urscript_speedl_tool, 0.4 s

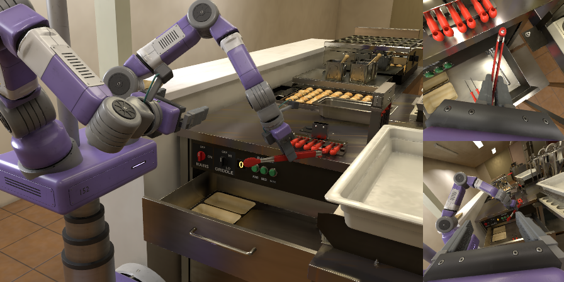R -60 216 849, 43 7 90, 87 25 -43, 94. L 249 468 1218, 47 87 17, 33 0 -95, 12. Camera 831, 0 33 94, 100 -1 0

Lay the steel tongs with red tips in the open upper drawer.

speedl(in_tool([0.000, 0.000, 0.000, 0.00, 0.00, 0.00]), a=5) # right
rq_move(0) # right
speedl(in_tool([-0.107, -0.006, 0.192, -0.01, 0.00, -0.01]), a=5) # left
rq_move(237) # left
